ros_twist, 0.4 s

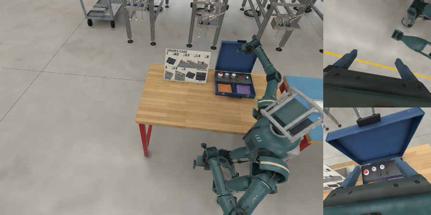R 241 -779 345, 12 -63 -77, -98 -19 0, 98. L 361 247 167, 0 0 -100, -97 -26 0, 110. Base. Camera 475 711 1272, 20 -59 -79, -95 -32 0

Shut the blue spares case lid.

right_twist: {linear: {x: 0.027, y: -0.158, z: 0.058}, angular: {x: -0.44, y: -0.09, z: 0.00}}
right_gripper: {position: 0.101}
left_twist: {linear: {x: 0.000, y: 0.000, z: 0.000}, angular: {x: 0.00, y: 0.00, z: 0.00}}
left_gripper: {position: 0.110}
cmd_vel: {linear: {x: 0.000, y: 0.000}, angular: {z: 0.000}}
